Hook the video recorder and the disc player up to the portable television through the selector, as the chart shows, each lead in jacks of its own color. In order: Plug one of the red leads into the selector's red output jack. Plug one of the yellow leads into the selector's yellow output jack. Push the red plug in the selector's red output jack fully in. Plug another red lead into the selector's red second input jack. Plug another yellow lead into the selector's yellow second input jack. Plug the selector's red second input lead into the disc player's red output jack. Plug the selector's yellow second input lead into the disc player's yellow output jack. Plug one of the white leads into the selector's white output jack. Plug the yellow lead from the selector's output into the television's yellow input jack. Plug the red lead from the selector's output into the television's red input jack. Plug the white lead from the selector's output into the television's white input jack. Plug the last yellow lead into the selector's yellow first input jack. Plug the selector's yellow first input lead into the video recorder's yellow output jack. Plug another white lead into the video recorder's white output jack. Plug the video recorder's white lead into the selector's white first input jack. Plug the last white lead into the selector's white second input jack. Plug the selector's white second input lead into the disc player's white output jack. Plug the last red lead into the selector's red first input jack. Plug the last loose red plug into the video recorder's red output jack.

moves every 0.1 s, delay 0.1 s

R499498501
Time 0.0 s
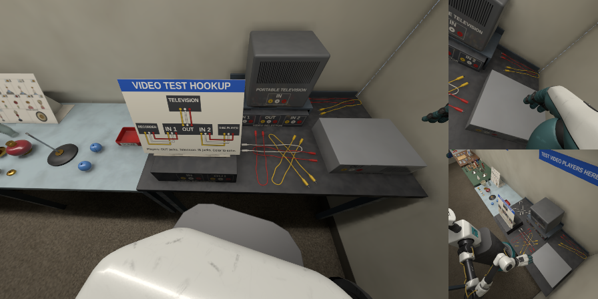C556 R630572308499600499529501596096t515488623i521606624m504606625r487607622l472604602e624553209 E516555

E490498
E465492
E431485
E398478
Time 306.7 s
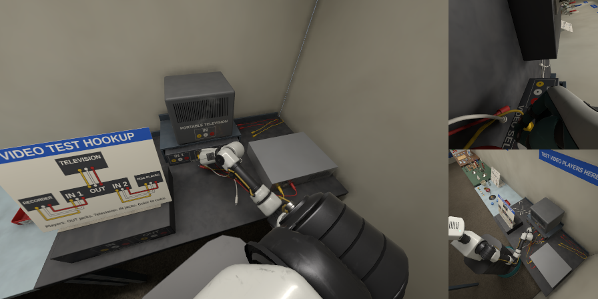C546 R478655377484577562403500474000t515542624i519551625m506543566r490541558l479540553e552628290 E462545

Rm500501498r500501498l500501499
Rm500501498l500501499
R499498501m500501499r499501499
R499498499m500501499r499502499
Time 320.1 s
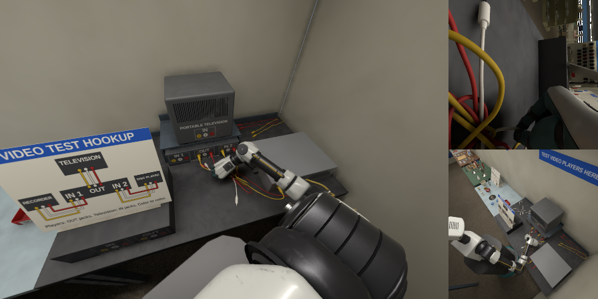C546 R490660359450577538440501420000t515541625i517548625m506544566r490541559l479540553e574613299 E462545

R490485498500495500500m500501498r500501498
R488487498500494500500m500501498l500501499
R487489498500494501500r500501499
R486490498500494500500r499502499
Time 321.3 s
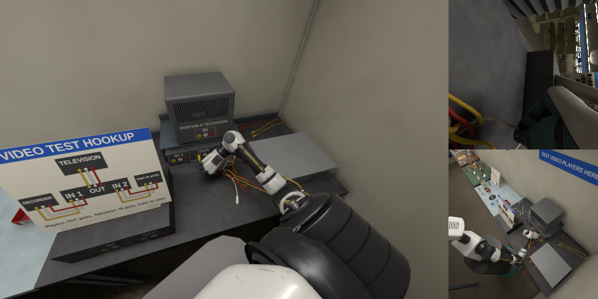C546 R475651356441577524462500407000t515541625i517548625m506545562r489543556l478542551e555620304 E462545

R486500495500493499500
R488500495500495499500
R491498497501496500500
R494499498500497500500
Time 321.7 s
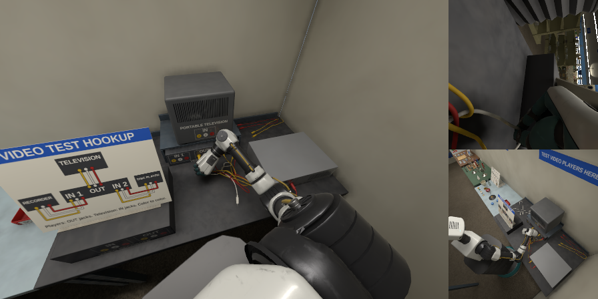C546 R470652354439577518471500404000t515541625i517548625m506545562r489543556l478542551e546622305 E462545

hold
hold
hold
hold
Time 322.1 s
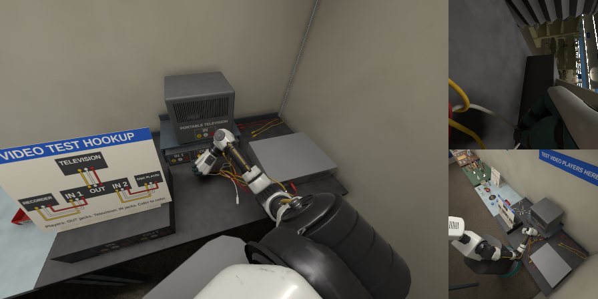C546 R468652354439577517474500404000t515541625i517548625m507545562r489543556l478542551e543622305 E462545

hold
R500498495501503500500
R500497491501507500500
R501497487500511500500
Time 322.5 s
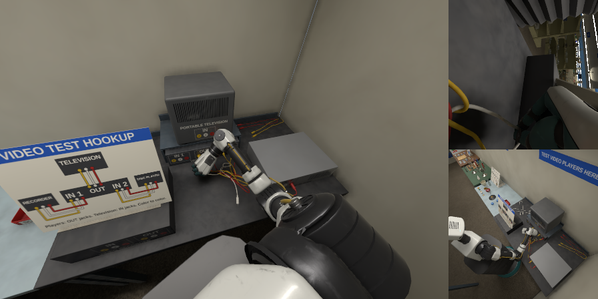C546 R469652354439577518472500404000t515541625i517548625m507545562r489543556l478542551e544622304 E462545

R502497485500513500500
R503498483500516500500
R503498482501517500500
R503499481500517500500
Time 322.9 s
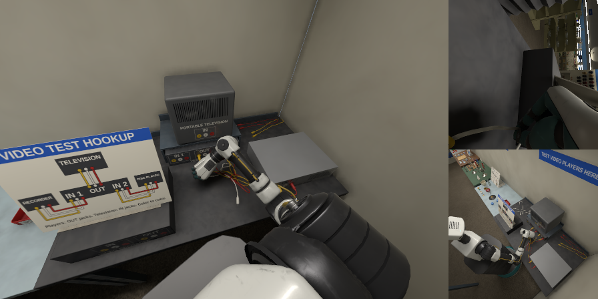C546 R470652349443577528456501410000t515541625i517548625m506545562r489543556l478542551e552625297 E462545

R503501481500517500500
R505504482500517500500
R506506483501518501500
R506507484501518501500
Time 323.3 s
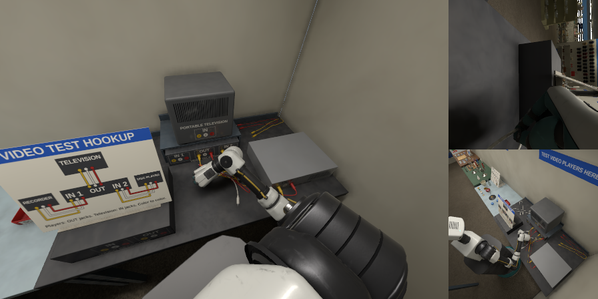C546 R472652343452577541436501423000t515541625i517548625m506545562r489543556l478542551e560627286 E462545

R506508485500517500500
R506510486500515500500
R506513488500513500500
R505514491500510500500
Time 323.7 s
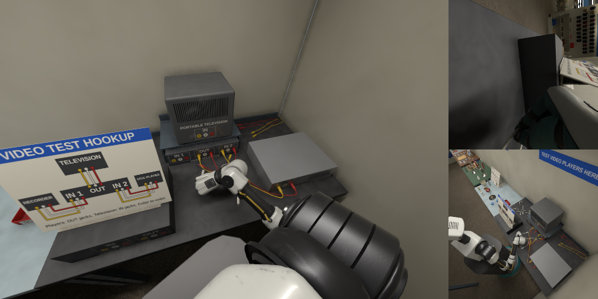C546 R475656338462577551420500440000t515541625i517548625m507545562r489543556l478542551e562630271 E462545

R504513494500508499500
R502510496500505499500
R501508497500504500500
hold
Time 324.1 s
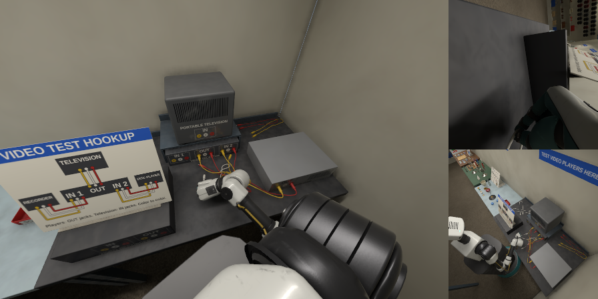C546 R477661335468577555414501450000t515541625i517548625m507545562r489543556l478542551e560631261 E462545

hold
hold
hold
hold
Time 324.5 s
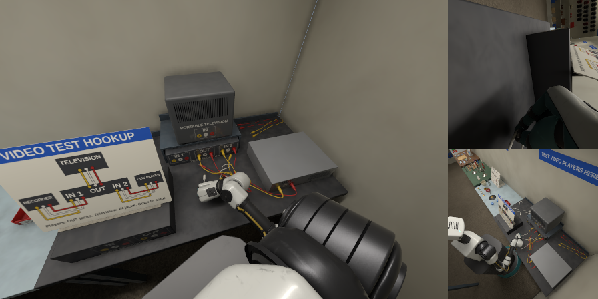C546 R477663335469577556413500451000t515541625i517548625m507545562r489543556l478542551e560631260 E462545

R498499500
hold
hold
R499499500
hold
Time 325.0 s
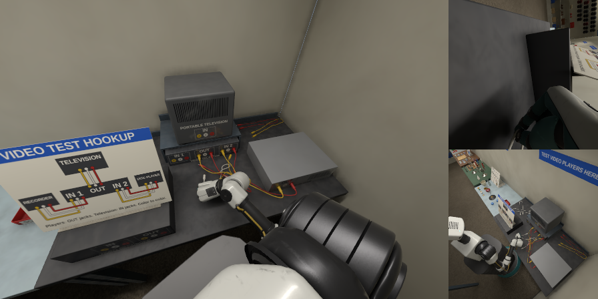C546 R477663335469577556413500451000t515541625i517548625m507545562r489543556l478542551e559632260 E462545

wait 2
Rt502516494i503486494m500500501r500500501
Rt501505497i500498498m500499505r501498503l501498502
Rt500492499i498513501m500499506r501497508l500499504
Rt501488500i498516501m500498508r500499505l500499505
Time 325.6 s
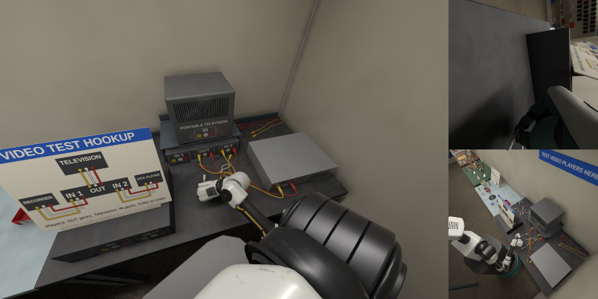C546 R477663335469577556413500451000t514540624i517549624m507544566r490542558l478540552e559632260 E462545

Rt501487501i498517501r500500503l500499504
Rt500493500i499507500m500499504r500500502l500500502
Rt500498500m500500502r500500502l500500502
Rm500501502r500500502
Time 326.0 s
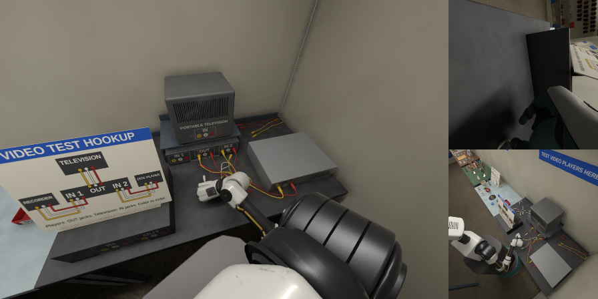C546 R477663335469577556413500451011t515528624i515565625m507543573r490541563l478540557e559632260 E462545

Rt500501500r500499502l501499502
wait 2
R499490501501501500500
R499481503501503499500
R498479509501507499500
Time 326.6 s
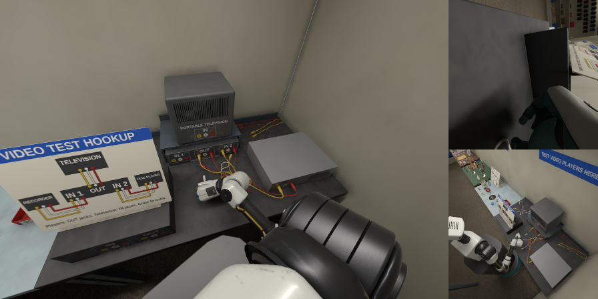C546 R477661336470577557412500452011t515529624i515565625m507543574r490540566l479539559e559632260 E462545

R496485515500511500500
R496493521501515501500
R496499524501516500500
R496502525501517500500
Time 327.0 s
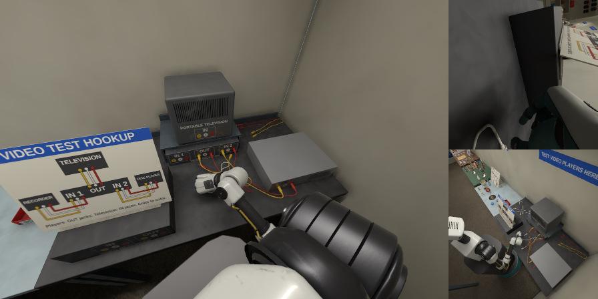C546 R477656342479576561406501467011t515529624i515565625m507543574r490540566l479539559e554633260 E462545

R496501525502516500500
R497501523502515500500
R498501519502513500500
R498501515501510500500
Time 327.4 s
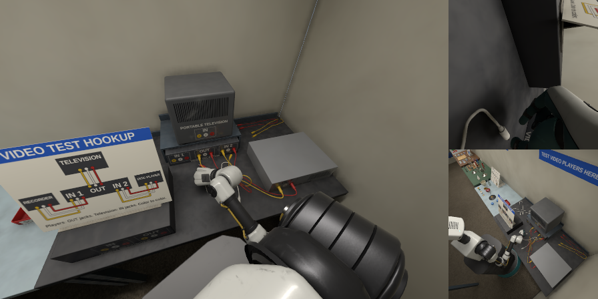C546 R476657352492575565401501487011t515529624i515565625m507543574r490540566l479539559e544635260 E462545

R498501510501507500500
R498499505501504500500
hold
hold
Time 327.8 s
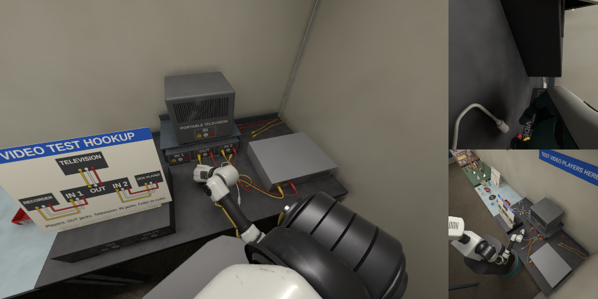C546 R476658356498575566400501496011t515529624i515565625m507543574r490540566l479539559e539636260 E462545

R500499499
hold
R500500499500498500500
R500502498500496500500
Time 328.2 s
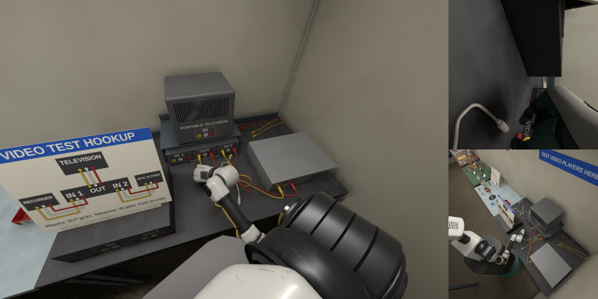C546 R476658356497575566400500495011t515529624i515565625m507543574r490540566l479539559e540636260 E462545

R501506497501493500500
R501509496501489500500
R501511496501489500500
R501511497501492500500
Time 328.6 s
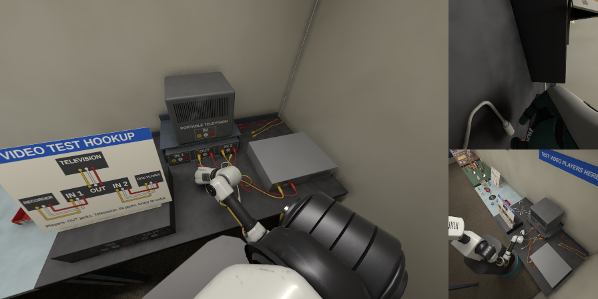C546 R476661355490574567401501485011t515529624i515565625m507543574r490540566l479539559e544635262 E462545

R500511498
R500508499500498500500
hold
R499500500
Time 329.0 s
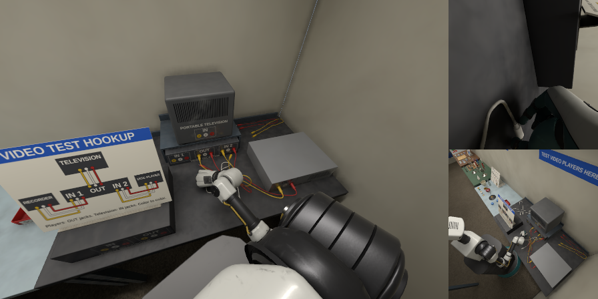C546 R477665355486574566402501479011t515529624i515565625m507543574r490540566l479539559e548635263 E462545

Rt501503500i501497500
Rt501505499i501494499m500500497r500501498l500501498
Rt501507498i501493498r500500497
Rt501504499m500500497r500500497l501500497
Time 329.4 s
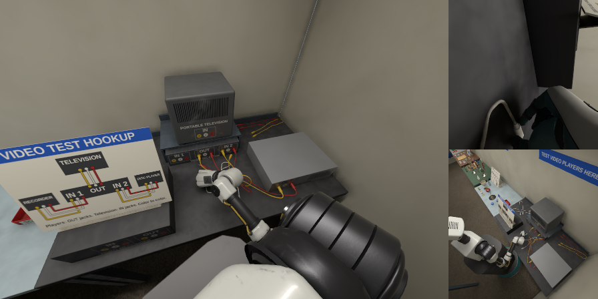C546 R476665355486574566402500479006t515532624i516562625m507544572r490540564l479539558e548635263 E462545

Rt500501500i500498500m500500497r500500497l500500498
R500500499m500500497l500500498
Rt501504499i501496499m500500497r500501498l500501498
R500501500t501507498i501493498m500500497r500500497l500501498
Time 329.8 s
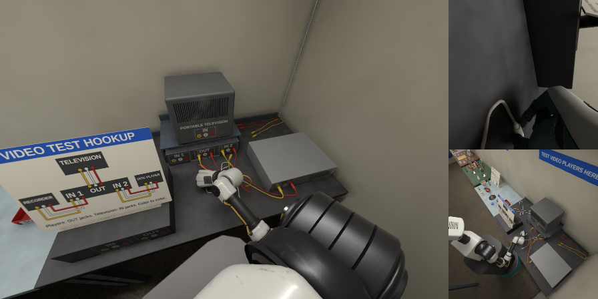C546 R477665355486573566402500479003t515534623i516560624m507544569r490540561l479540555e548635263 E462545

Rt501508497i501492497m500500497r500500497l500501498
Rt501507498m500500497r499501497l500501498
Rt501508498i502491497m500500497l500501498
Rm500501498l500501498
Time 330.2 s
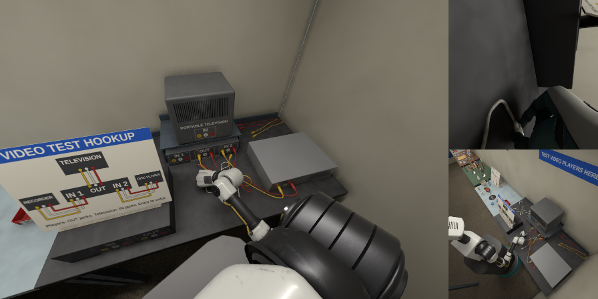C546 R477665355486573566402500479000t515536623i516559624m507544565r490541558l478541553e549635263 E462545

Rr500501499
Rm500501499
Rr500501499
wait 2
R500497501
R500491502
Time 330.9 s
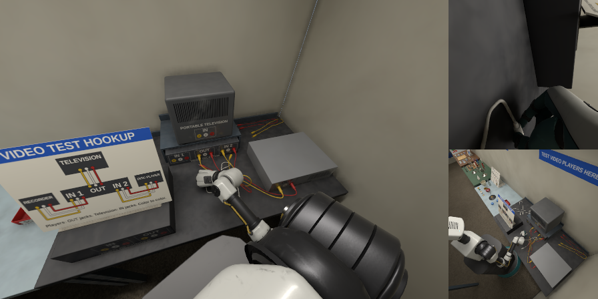C546 R477665355486573567402500479000t515537623i516559624m507545563r490542556l478542551e549635263 E462545

R500483505499500500500
R500478508499500500500t500504499i500495499
R501478513499499499500t500501500i499498500
R502481517499498499500m499500502r500500501l501499501
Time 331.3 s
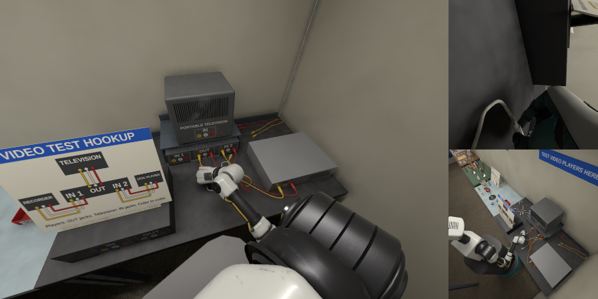C546 R477659357486574566402500479001t515536623i516559624m507545563r490542556l478542551e550634269 E462545

R502486522499498500500t500503499i500497499r500500502l501499502
R502493525499497500500m500499502
R502496527499497500500m500499502
R502497526499497500500t500503500
